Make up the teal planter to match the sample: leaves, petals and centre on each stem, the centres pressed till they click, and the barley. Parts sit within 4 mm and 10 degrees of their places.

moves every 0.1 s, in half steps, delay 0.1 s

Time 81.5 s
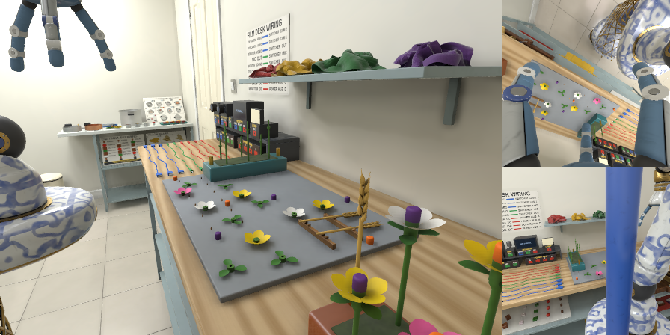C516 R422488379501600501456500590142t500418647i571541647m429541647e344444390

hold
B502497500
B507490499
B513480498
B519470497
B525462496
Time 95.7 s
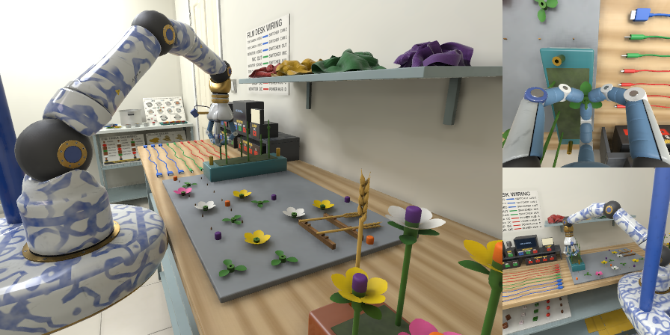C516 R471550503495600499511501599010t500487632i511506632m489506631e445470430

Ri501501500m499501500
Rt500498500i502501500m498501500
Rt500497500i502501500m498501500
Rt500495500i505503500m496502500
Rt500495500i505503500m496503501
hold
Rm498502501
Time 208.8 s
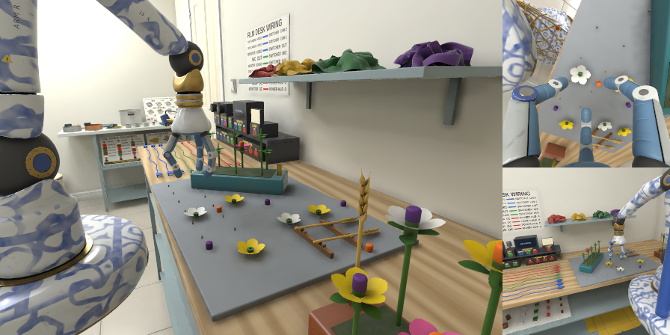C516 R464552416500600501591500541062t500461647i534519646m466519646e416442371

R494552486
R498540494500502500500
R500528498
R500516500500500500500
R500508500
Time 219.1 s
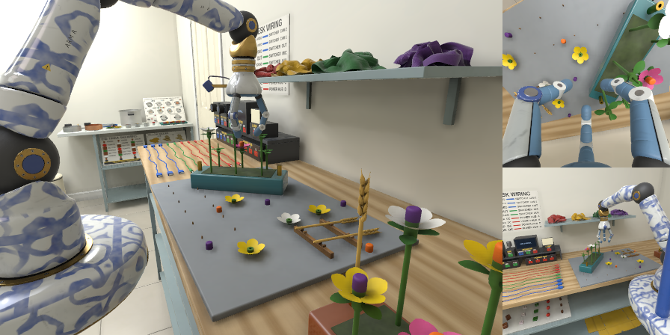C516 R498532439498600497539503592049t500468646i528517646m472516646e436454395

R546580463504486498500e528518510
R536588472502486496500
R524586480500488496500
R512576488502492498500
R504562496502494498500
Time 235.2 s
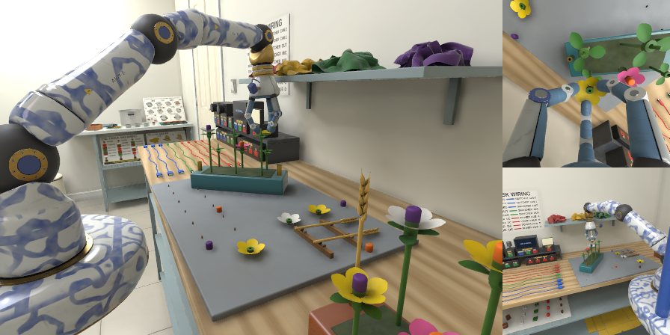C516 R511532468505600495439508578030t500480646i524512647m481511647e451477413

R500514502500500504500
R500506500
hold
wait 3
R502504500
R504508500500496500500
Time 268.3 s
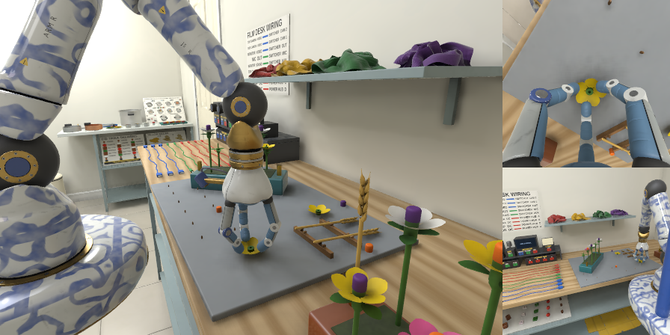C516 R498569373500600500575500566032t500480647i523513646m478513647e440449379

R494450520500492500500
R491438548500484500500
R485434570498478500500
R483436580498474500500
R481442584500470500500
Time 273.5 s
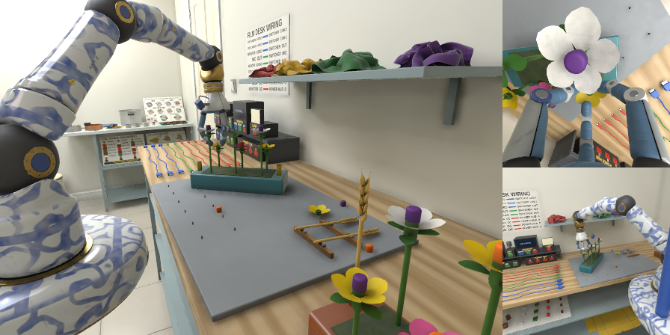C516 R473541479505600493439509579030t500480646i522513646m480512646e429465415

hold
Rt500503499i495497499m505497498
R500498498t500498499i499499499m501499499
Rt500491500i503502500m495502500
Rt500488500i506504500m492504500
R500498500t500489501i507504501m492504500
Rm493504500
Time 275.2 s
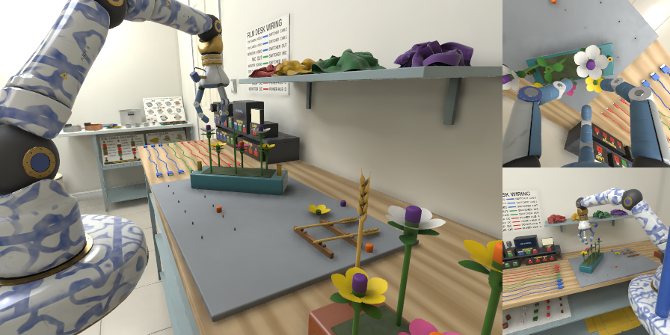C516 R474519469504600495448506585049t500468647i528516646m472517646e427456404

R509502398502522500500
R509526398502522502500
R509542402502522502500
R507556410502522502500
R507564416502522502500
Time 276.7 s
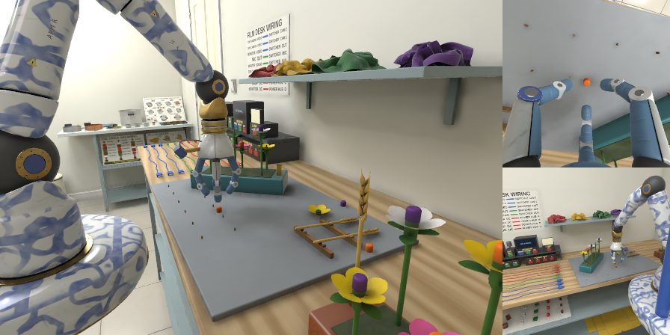C516 R478563421500600500489500599049t500468647i528516646m472517646e427448387

R498508500
hold
R500500500
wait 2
R500510500t500501500m500499500
R502520500t500507500i495497500m505497500
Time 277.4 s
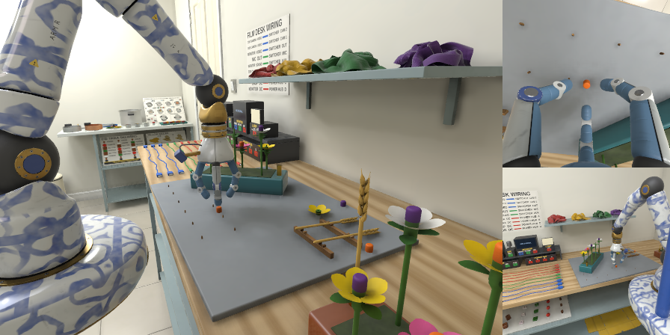C516 R478565421500600500489500599049t500468647i528516646m472517646e428448387

R502526500t500512500i490494500m510494500
R500528500500502500500t500511500m510494500
R500522500t500505500i496498500m504498500
R500514500t500503500i496498500m504498500
R500506500t500503499i497498499m503498499
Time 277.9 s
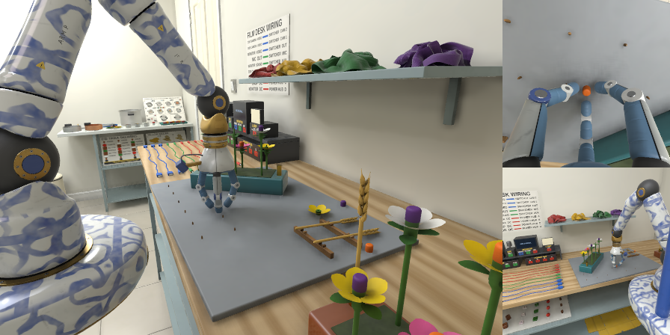C516 R478571421500600500490500599028t500479647i520511646m481511647e431450391

Rt500501500i499499500m502499500
Rt500502499i498499499m502499499
Rt500504499i495497498m505497498
Rt500501500i499500500m501499500
Rt500503499i496498499m504498499
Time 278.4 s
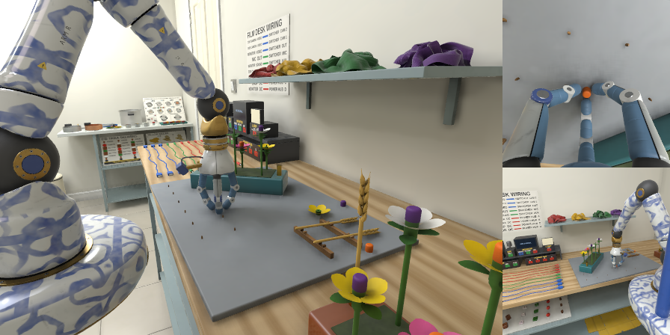C516 R478572421500600500490500599017t500484645i514509645m486508645e431450391

Rt500500501i501501502m499500502
Rt500503501i498499501m502499501
Ri498499501m502499501
Rt500504500i496498500m504498500
Rt500505500i496498500m504498500
Rt500505500i496497500m504497500
Rt500502499i497498498m503498498
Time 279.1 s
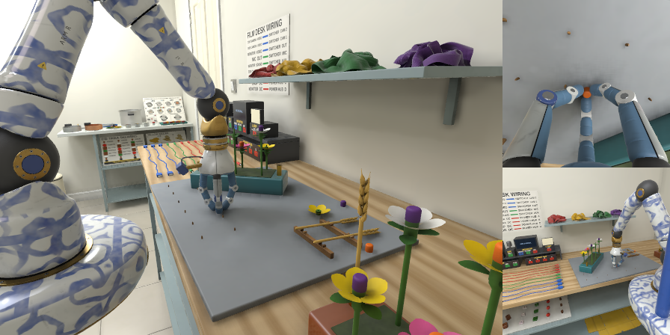C516 R478572421500600500490500599011t500488647i513508647m488507647e431450391

Rt500504497i493496496m507496496
Rt500507495i490494493m510494493
Ri491495495
R500496500m509495495
R500480500
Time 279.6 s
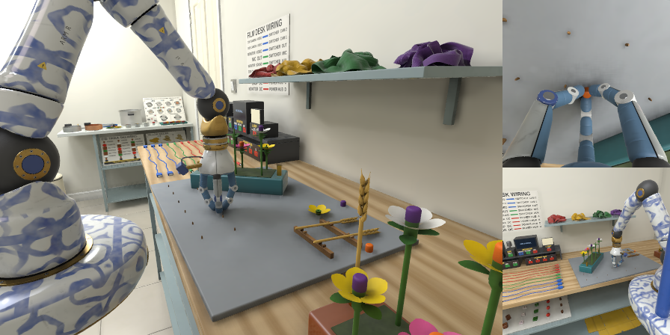C516 R478572421500600500490500599009t500488646i512507646m489506646e431450391

R500458502500496500500t500506497
R500430508500490500500
R500410516500486500500
R498404526500482502500
R496404538500476502500
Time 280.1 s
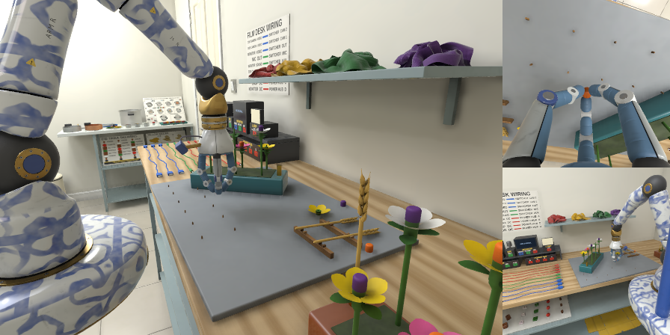C516 R478555423501600500482500598009t500488646i512507646m489506646e424446382

R497406552498472500500
R495412562498470500500
R493422572500470502500
R493428580500468502500e502510536
R493438588500468500500e505516548
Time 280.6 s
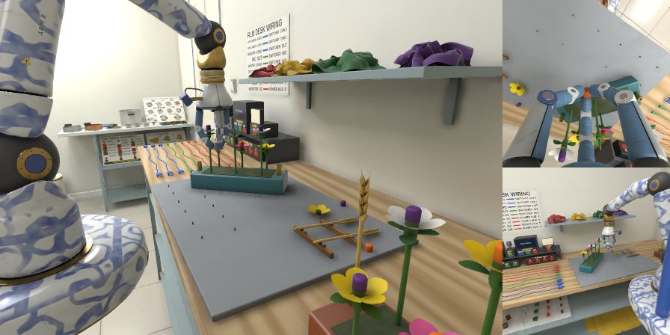C516 R476530439500600500456500590009t500488646i512507646m489506646e423446384

R491448596500468500500
R489462598500468502500
R489476602502470502500
R489502606502474500500
R489526600502476500500
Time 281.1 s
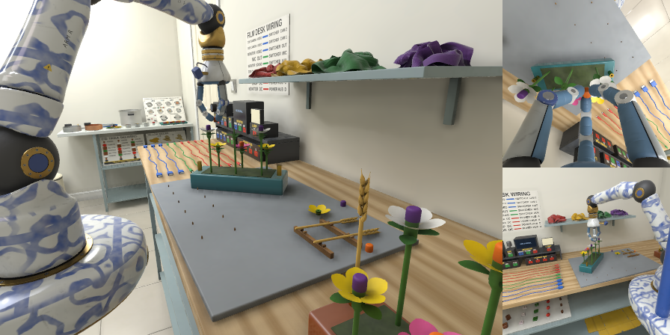C516 R473520468500600499431500572009t500488646i512507646m489506646e428455402

R493548574502480500500
R497562546502486500500
R496558524502492500500
R498548510502496500500
R500532502
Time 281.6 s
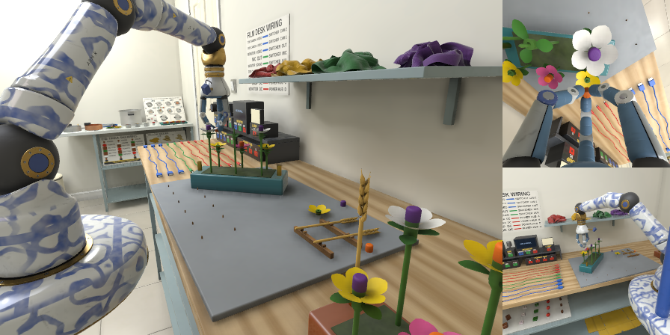C516 R472532480500600500423500564009t500488646i512507646m489506646e431462411

R500518498
R500508498
R500504500
hold
hold
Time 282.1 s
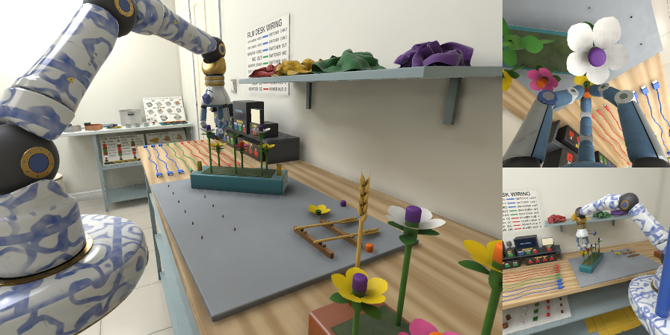C516 R472536480500600500423500563009t500488646i512507646m489506646e431462411

Rm509497495
hold
hold
R500502500
R500506500
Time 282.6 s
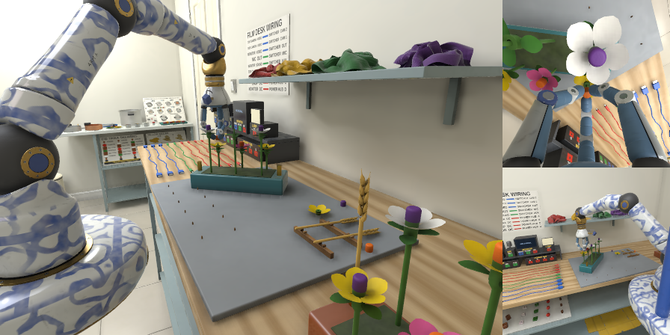C516 R472536480500600500423500563009t500488646i512507646m489506646e431463411

R500510500
R500510500
R500510500
R500510500
R500510500
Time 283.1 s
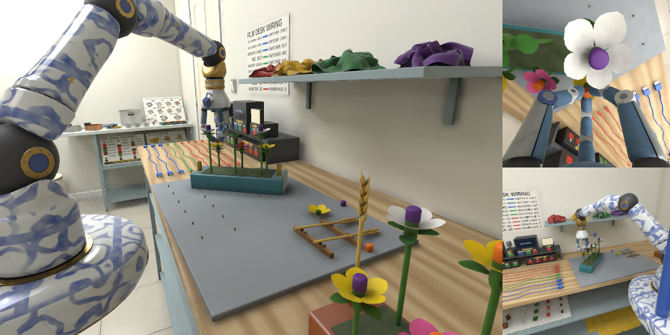C516 R472539480500600500423500563009t500488646i512507646m490506646e431463411

R500508500m508496496
R500506500
R500506500
hold
R500502500
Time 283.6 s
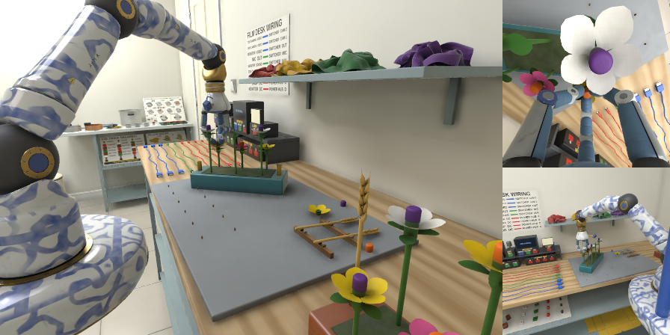C516 R472541480500600500423500563009t500488646i512507646m489506646e431463412

R500500500
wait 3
R500498500t500503499i495498498m504498499
R500496500t500501500i499500500m501500500
R500496500t500499500i501500500m499500500
R500496500t500498499i501501499m499501499
R500494500t500498499i502501499m498501499
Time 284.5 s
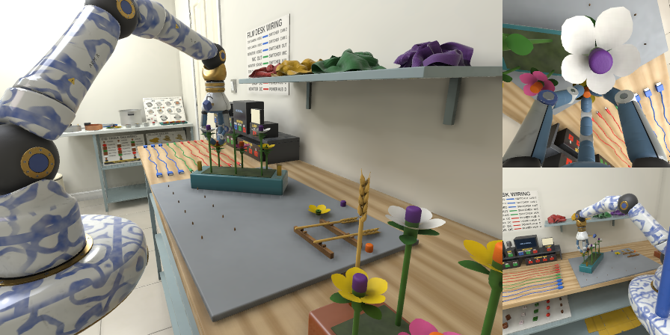C516 R472540480500600500423500563012t500487646i513507647m488507646e431463412

R500492500t500497500i502501500m498502500
R500480498t500491500i507504500m492504500
R500462496500504500500t500486501i512507501m488507501
R502434490500516500500t500482501i515509501m484509501e490490492
R506412482500528500500t500483501i515509501m485509501
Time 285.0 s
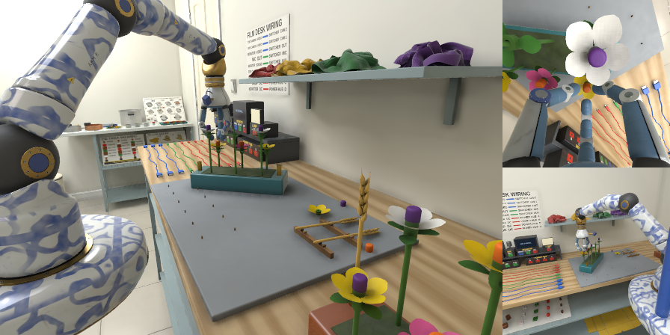C516 R472531479500600500426500568039t500472647i524514647m477514647e430461410

R510414466500534500500t500489500i510506500
R517430448500536500500m494503500
R523452438498536500500
R525472434498538500500
R529488434500538498500
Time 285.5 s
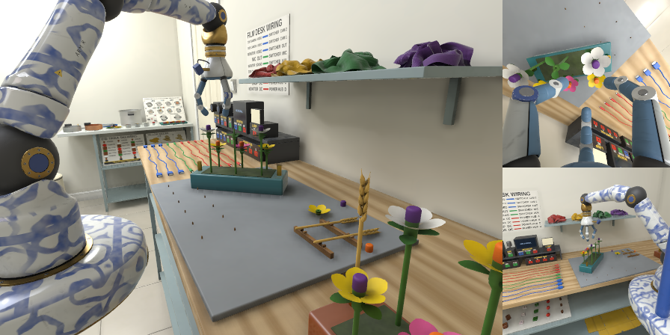C516 R476515467500600501450500587062t500461647i534519647m467519647e428454400

R531500436500538498500
R533508442500538500500
R535512446500538500500
R535516450500536500500
R535520450500536500500
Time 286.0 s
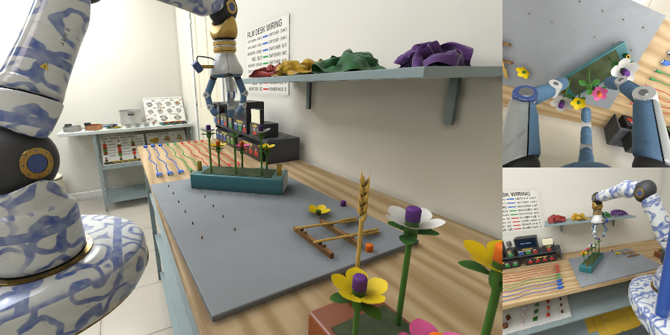C516 R486516451501600501485499599062t500461647i534519647m466519647e428450392

R535522454500538498500
R535522456500538498500
R537524458500538500500
R537526460500536500500e508504506
R540528461500536498500
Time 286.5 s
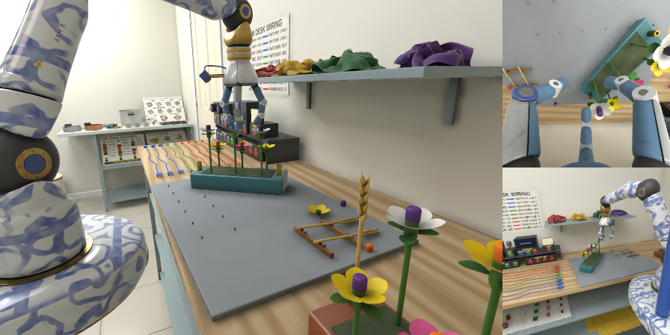C516 R496523438502600501521498598062t500461647i534519647m466519647e430450391

R540528463500538498500
R542530463502538500500
R544532465502538498500
R544532465500538498500
R544534467500536498500
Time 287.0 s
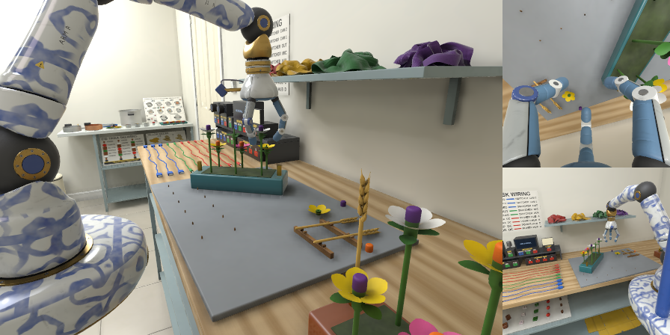C516 R509532428503600501557497582062t500461647i534519647m466519647e435453393

R548536469502536498500
R550538469502538498500
R554542469502538500500
R558544469502536500500
R564550471502536498500
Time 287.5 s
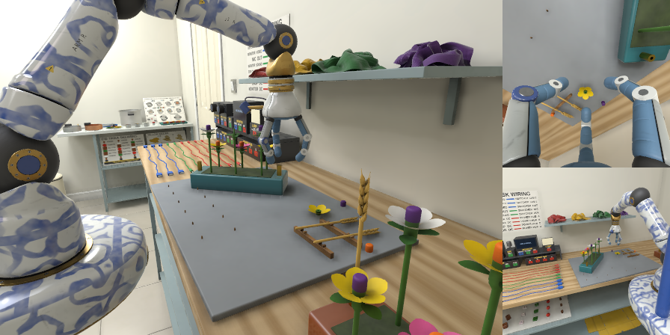C516 R522542420503600502580497559062t500461647i534519647m466519647e446460397

R564554473502536498500
R562558477502532498500
R556558481502526498500
R536550490502518498500e532538514
R518542496502510498500
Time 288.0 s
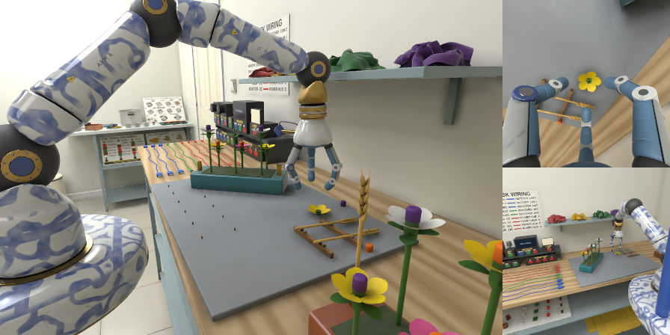C516 R538557414503600502594496533062t500461647i534519647m466519647e460472401

R506528500
R502518498
R500510500
hold
R498500500
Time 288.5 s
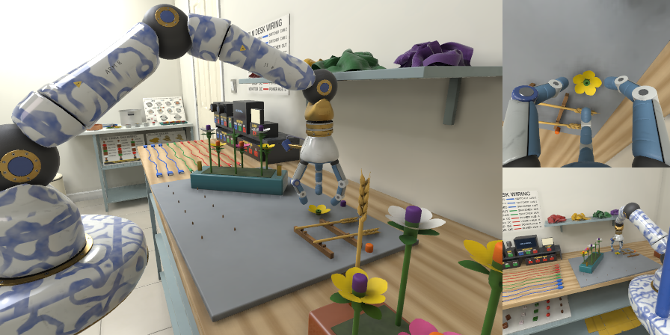C516 R539564414504600503595495531062t500461647i534519647m466519647e461475402

hold
hold
hold
R498508500498500502500
R498516502496502504500
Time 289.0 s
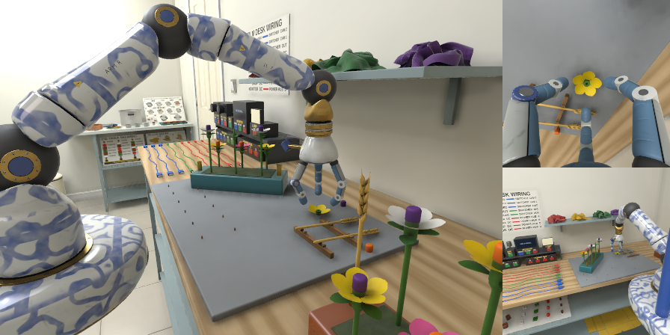C516 R539565414503600502595496531062t500461647i534519647m466519647e461475402

R498520502496502506500
R498522500496500506500
R500518500
R500510500
hold
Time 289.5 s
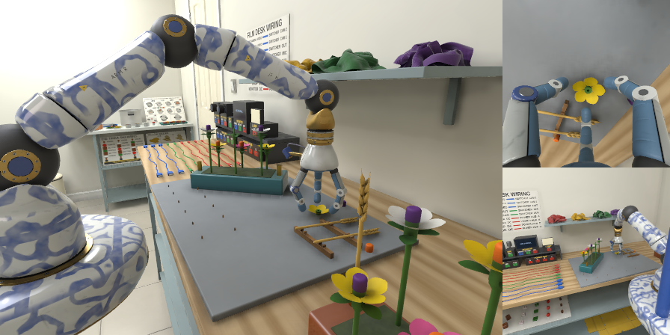C516 R539569414500600499595500530062t500461647i534519647m466519647e463479403

hold
R500500502
hold
R500500500
hold
Rt500503500i497499500m503498500
Rt500505500i495497500m505497500
Rt500505500
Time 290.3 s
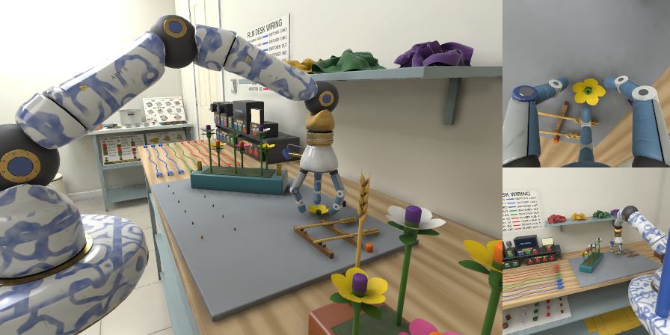C516 R539569414500600499595500530057t500464647i532519647m468518647e463479403

Rt500505500i495497500m505497500
Rt500505500i495497500m505497500
Rt500505500i495497500m505497500
Rt500505500i495497500m505497500
Rt500505500i495497500m505497500
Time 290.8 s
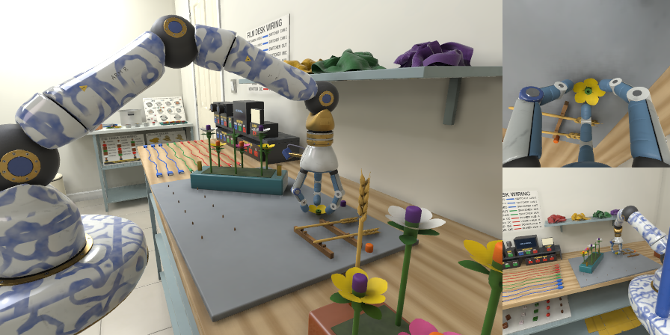C516 R539569414500600499595500530041t500472647i525514647m476514647e463479403

Rt500505500i495497500m505497500
Rt500505500i495497500m505497500
Rt500505500i495497500m501500500
Rt500505500i498500499m501500499
Rt500505500
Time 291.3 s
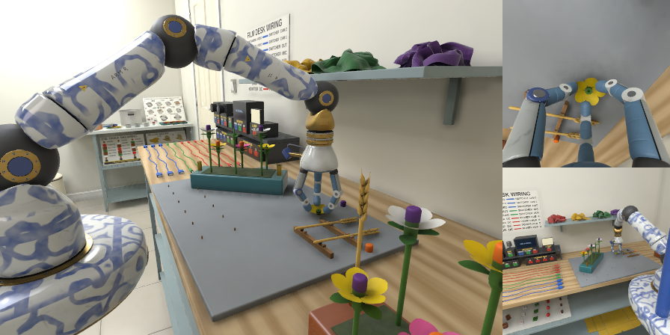C516 R539569414500600499595500530032t500478647i522512648m478512647e463479403

Rt500502499i494497498m506497498
Rt500504498i491495497m509495497
hold
R500496500
R498480500502500496500
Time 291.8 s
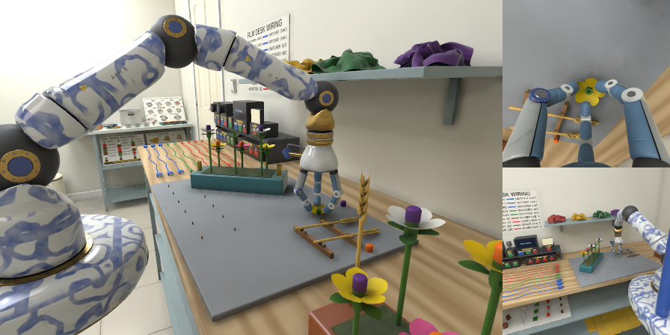C516 R539569414500600499595500530032t500479647i522512648m478512647e463479403

R496458500504498490500
R492430506504492492500
R486408514502488496500
R476402524498484502500
R464406532494480508500
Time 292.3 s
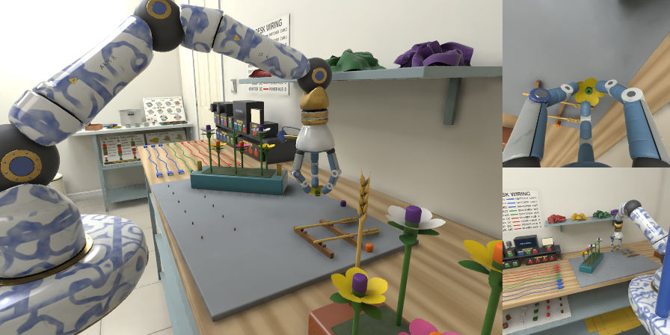C516 R536552416506600502593494537031t500479647i522512648m478511647e455468400

R455412541492478510500
R447420547494476510500e472486510
R441426553496474508500
R435432559496472506500
R433440559496472504500
